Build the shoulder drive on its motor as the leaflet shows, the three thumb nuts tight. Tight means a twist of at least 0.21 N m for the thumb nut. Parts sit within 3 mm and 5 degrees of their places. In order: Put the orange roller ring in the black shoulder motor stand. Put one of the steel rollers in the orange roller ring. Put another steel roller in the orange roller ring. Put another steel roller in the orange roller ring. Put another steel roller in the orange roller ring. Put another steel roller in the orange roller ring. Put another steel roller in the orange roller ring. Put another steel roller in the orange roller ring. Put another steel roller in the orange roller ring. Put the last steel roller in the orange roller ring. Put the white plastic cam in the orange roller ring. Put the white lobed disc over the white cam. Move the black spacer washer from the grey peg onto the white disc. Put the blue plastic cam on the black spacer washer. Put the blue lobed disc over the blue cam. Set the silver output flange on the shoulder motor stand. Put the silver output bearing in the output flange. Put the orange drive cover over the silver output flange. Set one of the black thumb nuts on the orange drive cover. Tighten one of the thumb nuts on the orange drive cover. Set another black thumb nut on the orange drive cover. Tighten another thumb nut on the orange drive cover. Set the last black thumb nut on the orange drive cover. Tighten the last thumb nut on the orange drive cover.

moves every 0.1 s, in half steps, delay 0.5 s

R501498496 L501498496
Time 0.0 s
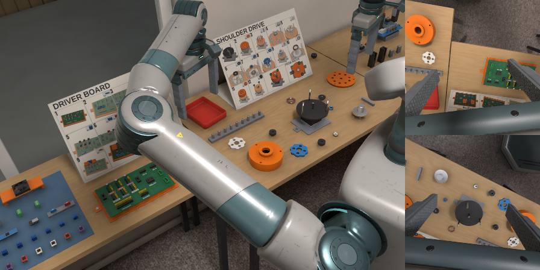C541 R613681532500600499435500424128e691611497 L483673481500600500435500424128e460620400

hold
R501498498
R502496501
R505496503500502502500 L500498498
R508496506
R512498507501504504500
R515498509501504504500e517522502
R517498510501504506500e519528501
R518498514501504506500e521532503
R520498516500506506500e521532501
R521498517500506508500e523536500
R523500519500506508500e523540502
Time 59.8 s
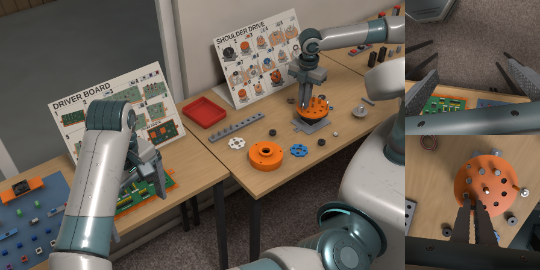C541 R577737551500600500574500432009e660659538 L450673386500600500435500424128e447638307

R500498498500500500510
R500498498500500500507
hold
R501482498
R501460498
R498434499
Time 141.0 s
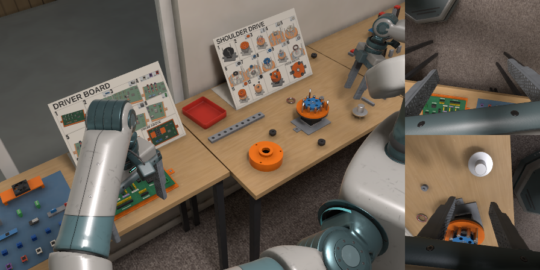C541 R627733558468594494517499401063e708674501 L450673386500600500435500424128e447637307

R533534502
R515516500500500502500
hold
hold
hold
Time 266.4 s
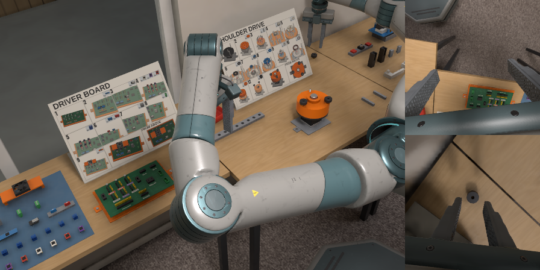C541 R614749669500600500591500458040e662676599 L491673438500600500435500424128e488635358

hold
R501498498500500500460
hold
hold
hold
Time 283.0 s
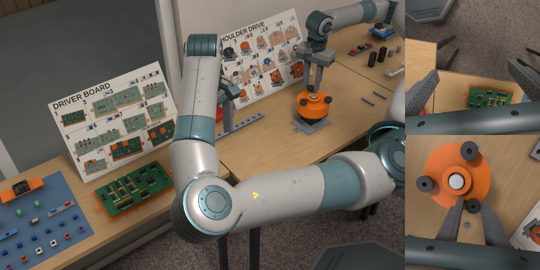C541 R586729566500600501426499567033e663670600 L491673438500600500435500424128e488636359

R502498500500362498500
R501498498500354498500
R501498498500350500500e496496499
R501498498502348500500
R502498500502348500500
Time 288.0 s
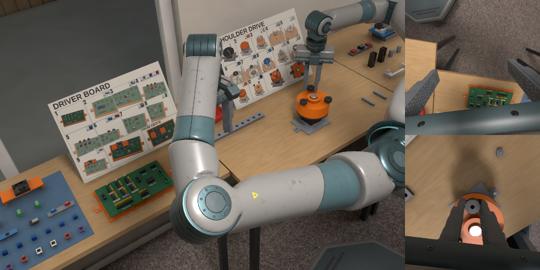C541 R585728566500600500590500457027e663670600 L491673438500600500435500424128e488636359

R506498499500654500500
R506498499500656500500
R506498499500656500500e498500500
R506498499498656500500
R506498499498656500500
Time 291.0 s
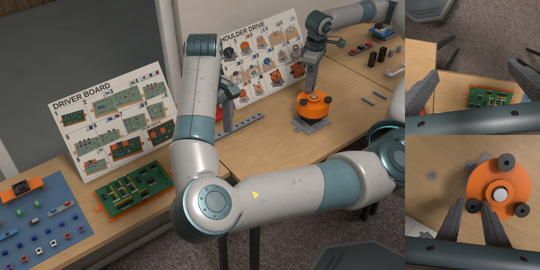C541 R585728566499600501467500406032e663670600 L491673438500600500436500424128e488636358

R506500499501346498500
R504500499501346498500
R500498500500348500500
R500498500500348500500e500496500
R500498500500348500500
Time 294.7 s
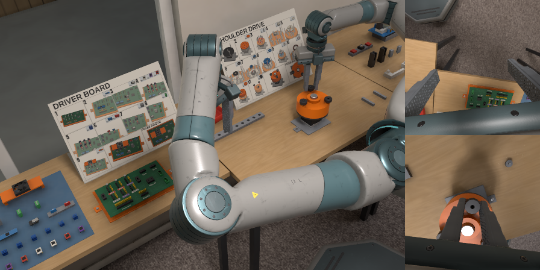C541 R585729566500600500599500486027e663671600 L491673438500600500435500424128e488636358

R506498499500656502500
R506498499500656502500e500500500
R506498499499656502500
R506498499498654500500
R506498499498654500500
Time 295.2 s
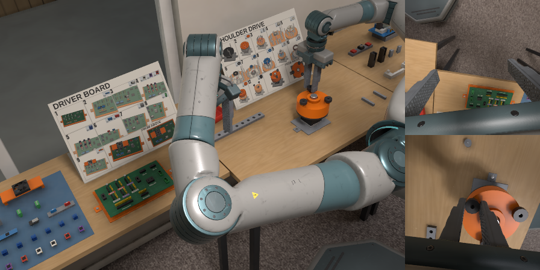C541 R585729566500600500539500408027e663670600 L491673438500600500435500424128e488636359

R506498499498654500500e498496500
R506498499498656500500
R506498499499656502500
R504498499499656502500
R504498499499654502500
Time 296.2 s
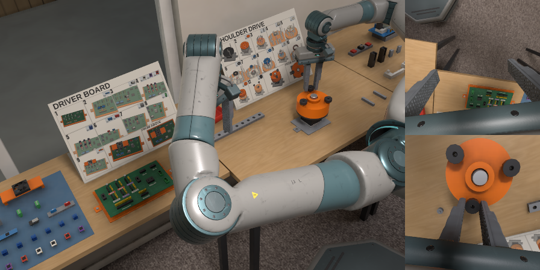C541 R585729566500600501400500509027e663671600 L491673438500600500435500424128e488636358

R500498498500506500500
R500498498500480500500e500494502
R501498498500450500500
R502498500500412500500
R502498500500382498500
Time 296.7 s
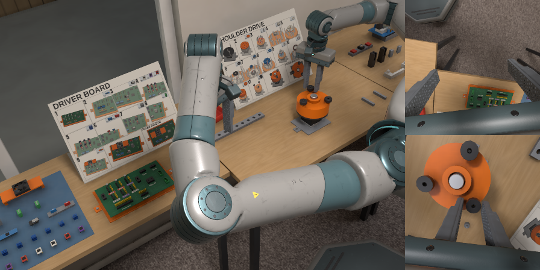C541 R586729566500600501426500568034e663671599 L491673438500600500435500424128e488636359

R502498500500362498500
R502498500501354498500e494498500
R502500500502350500500
R502498500502348500500
R502500500500348498500
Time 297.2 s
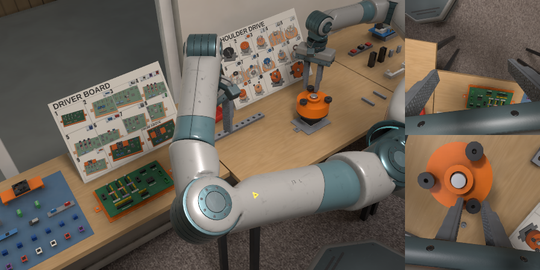C541 R586729566500600500411499545034e663671600 L491673438500600500435500424128e488636359

R502498500500348498500
R502498500500348498500e498500500
R502498500500348500500
R505498497501346498500
R509498494501346498500
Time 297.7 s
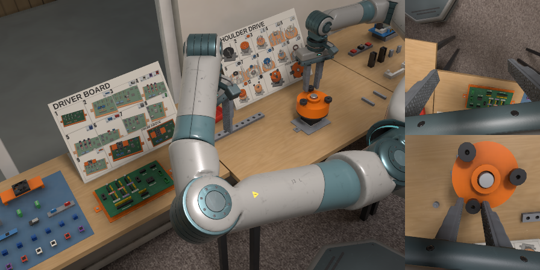C541 R586729566500600500413500450034e663671600 L491673438500600500435500424128e488636358

R507498496502346500500e496498499
R503498497500348498500e494496500
R503500497500348498500
R502500500500348498500
R502500500502346500500
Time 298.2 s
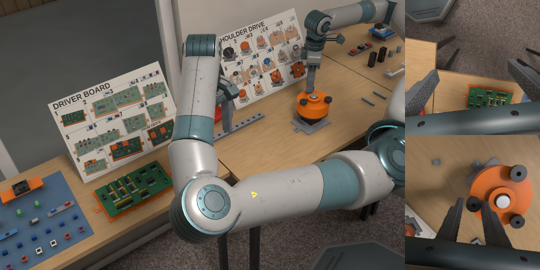C541 R585729566500600500498500400033e663671600 L491673438500600500435500424128e488636358

R502498500502346500500e498496500
R502498500502348500500
R502498500500348498500
R502498500500348498500
R502498500500348498500
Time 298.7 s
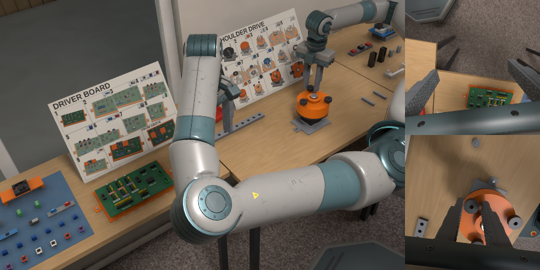C541 R586729566500600500585500447034e663671600 L491673438500600500435500424128e488636359

R502498500500348500500
R502498500500348500500e500498500
R502498500500348500500
R503498497500358498500
R509498494500376498487
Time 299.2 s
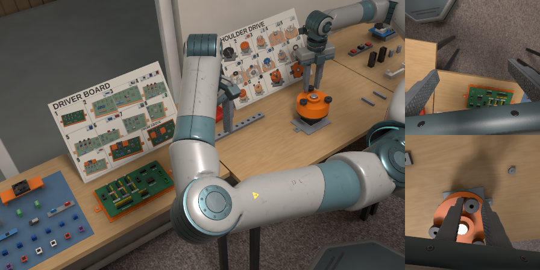C541 R586729566500600500589500546034e663670600 L491673438500600500435500424128e488636359

R507498494500410498500
R504498499500448500500
hold
R504498499500492500492
hold
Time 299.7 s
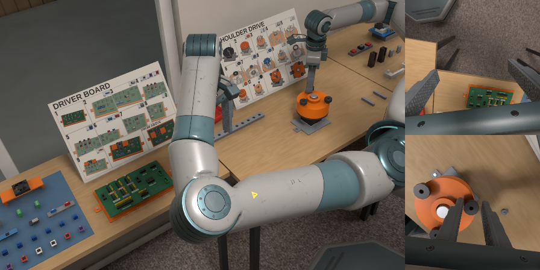C541 R585728566500600500509500600033e663670600 L491673438500600500435500424128e488636359

hold
hold
R506498499500528500490
R506498499500558500500
R506498499500598500500e498494500
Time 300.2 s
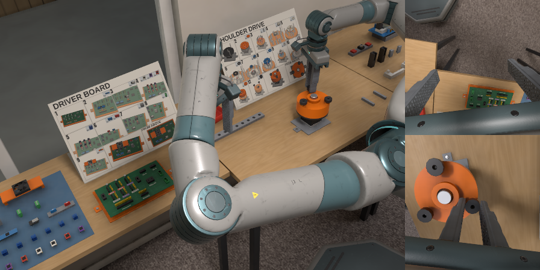C541 R585728566499600500478500598027e663671600 L491673438500600500435500424128e488636359

R504498499500624500500
R504498499500642500500
R504498499500650500500
R504498499498654500500
R504498499498656500500
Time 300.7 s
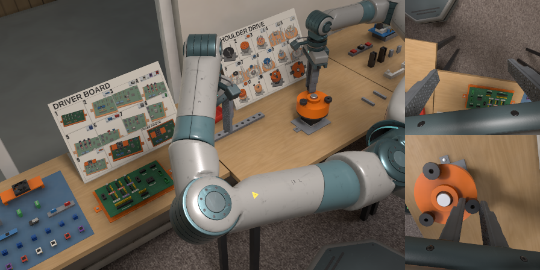C541 R585728566499600500501500600027e663671600 L491673438500600500435500424128e488636359

R504498499499656502500e498498499
R504498499499656502500
R504498499500656502500
R504498499500656502500
R504498499500656502500e498498500
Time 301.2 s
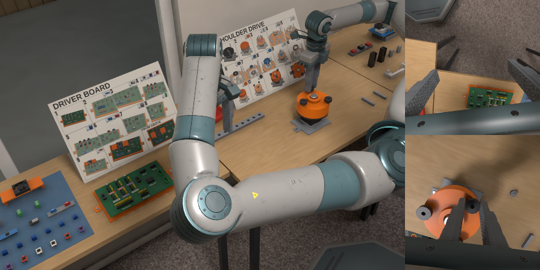C541 R585729566500600500583500555027e663671600 L491673438500600500435500424128e488636359

R504498499499656502500
R504498499499656502500
R504498499500656502500
R504498499500656502500
R504498499500656502500e496498499
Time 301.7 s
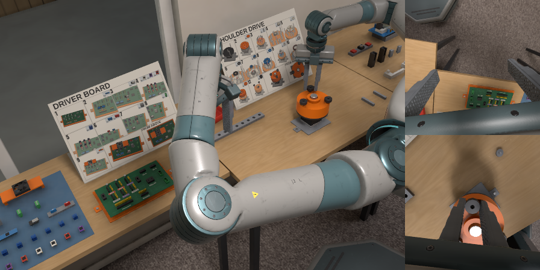C541 R585729566500600500590500456027e663671600 L491673438500600500435500424128e488636358

R504498499500656502500
R504498499500650502500
R504498499500628500500
R504498499500602500500
R504498499500582500500
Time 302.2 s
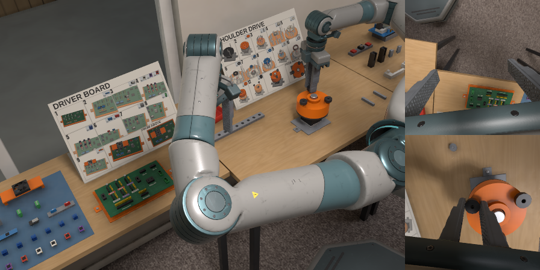C541 R585729566500600500508500400027e663671600 L491673438500600500435500424128e488636358

R504498499500570500500
R504498499500550500500
hold
hold
hold
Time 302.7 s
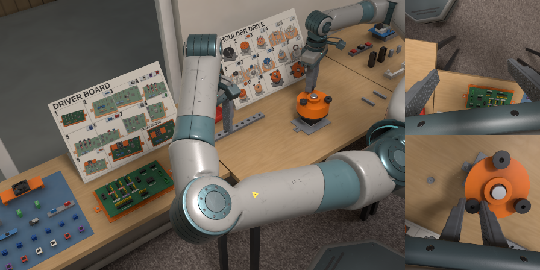C541 R585729566500600501433500426027e663671600 L491673438500600500435500424128e488636358

hold
hold
R504498499498534500500
R504498499499566502500e502494500
R504498499499594502500
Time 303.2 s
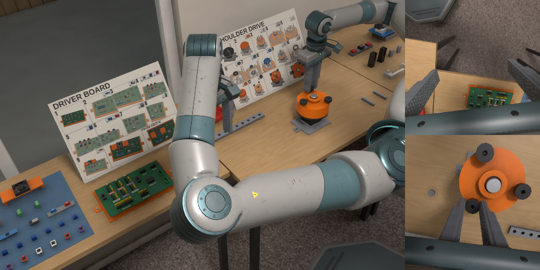C541 R585729566500600501419501442027e662671600 L491673438500600500435500424128e488636358

R504498499499604502500
R504498499499608502500
R504498499500604500500
R504498499500578500500
R504498499500548500500
hold
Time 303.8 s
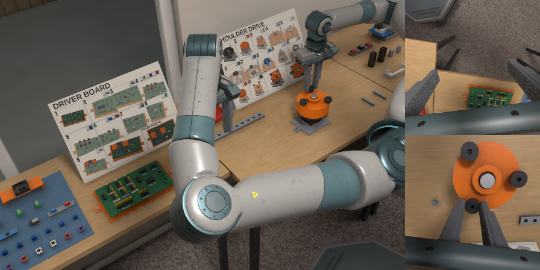C541 R585729566500600500403500477027e663670600 L491673438500600500435500424128e488636358

hold
hold
hold
R502498500500500500500
hold
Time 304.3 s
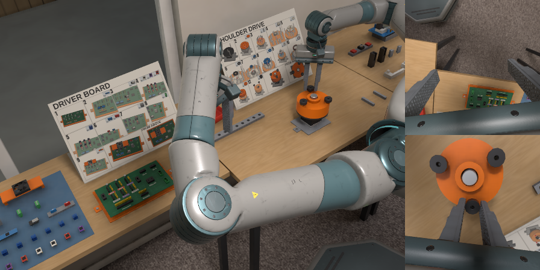C541 R585729566500600500403500523027e663671600 L491673438500600500435500424128e488636358

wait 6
R502498500500500500510
R502498500500500500507
R502498500500500500514
R502486500500502500500
R504468501
R513438509
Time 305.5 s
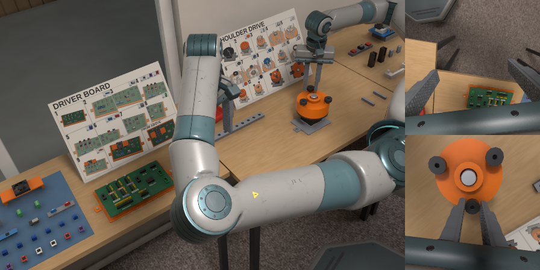C541 R585729566500600500403500524037e663671600 L491673438500600500435500424128e488636359

R524410523500502500500
R539394540
R549392554
R551406555
R545428547
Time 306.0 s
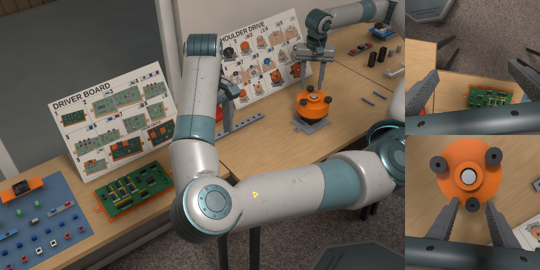C541 R586725566500600500403500525051e663669600 L491673438500600500435500424128e488636359

R530454530
R516476515
hold
hold
hold
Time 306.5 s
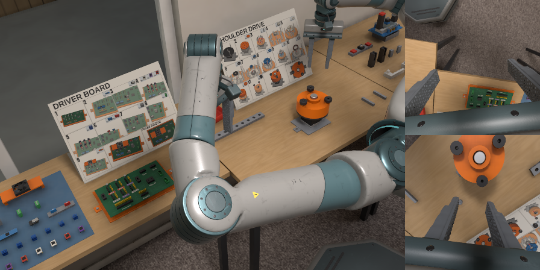C541 R594706575499600500403500525051e672661599 L491673438500600500435500424128e488636358

R502498500
hold
hold
hold
hold
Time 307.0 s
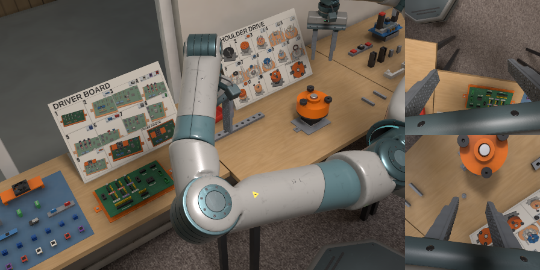C541 R596703577500600500403500525051e674660599 L491673438500600500435500424128e488636359

hold
hold
hold
hold
hold
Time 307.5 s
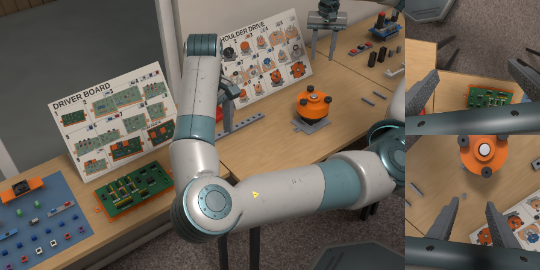C541 R596703577500600500403500525051e674660599 L491673438500600500435500424128e488636359

done
